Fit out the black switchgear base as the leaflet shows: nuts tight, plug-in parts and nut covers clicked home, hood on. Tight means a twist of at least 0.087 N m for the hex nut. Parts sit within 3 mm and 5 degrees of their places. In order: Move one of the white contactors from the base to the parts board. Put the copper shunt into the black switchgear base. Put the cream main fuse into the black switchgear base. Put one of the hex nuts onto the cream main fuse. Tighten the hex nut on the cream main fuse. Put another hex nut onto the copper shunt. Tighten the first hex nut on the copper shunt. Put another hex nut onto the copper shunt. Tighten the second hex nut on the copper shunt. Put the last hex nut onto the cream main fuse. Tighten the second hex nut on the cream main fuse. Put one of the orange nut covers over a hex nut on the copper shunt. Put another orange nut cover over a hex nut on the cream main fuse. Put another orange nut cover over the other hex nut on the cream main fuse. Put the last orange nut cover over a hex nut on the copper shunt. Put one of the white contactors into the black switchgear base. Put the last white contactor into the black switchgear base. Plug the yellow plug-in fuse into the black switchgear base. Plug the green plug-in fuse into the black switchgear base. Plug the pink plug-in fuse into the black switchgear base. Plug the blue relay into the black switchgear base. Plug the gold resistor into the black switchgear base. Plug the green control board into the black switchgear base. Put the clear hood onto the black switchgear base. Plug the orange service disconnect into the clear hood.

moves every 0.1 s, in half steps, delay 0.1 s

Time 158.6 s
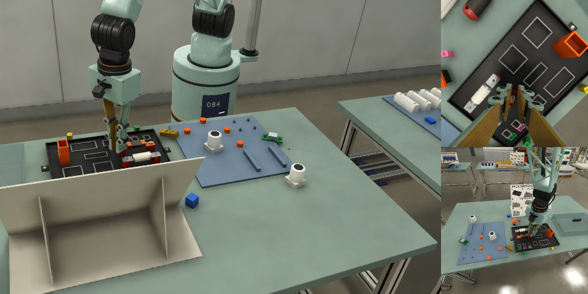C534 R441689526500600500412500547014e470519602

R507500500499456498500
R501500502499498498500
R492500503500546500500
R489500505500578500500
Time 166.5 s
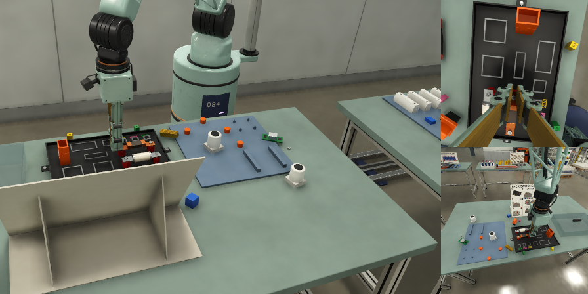C534 R439689528500600499465501594009e468518603

R501500512502584499500
R502500511502584499500
R504500509502584499514
R503498508503566501504
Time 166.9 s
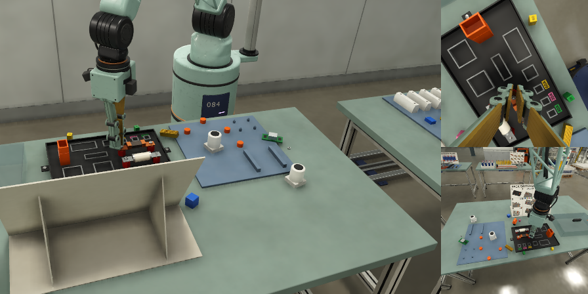C534 R439689531501600499533501594009e468517605

R502500503502538499500
hold
R502500499500502500500
R501500497
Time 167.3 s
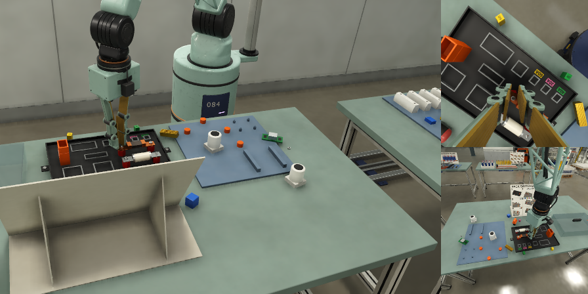C534 R439689532501600500561500579014e469517605

hold
hold
hold
R500500493500466500500
R499500488500432500500
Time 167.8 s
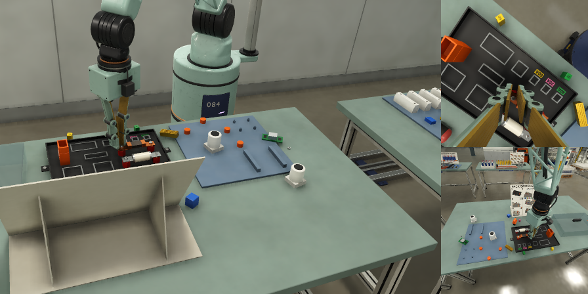C534 R439689532500600500561500579014e469517605

R499500488500416500500
R500500490500414500500
R502500492500414500500
R503500491500414500500
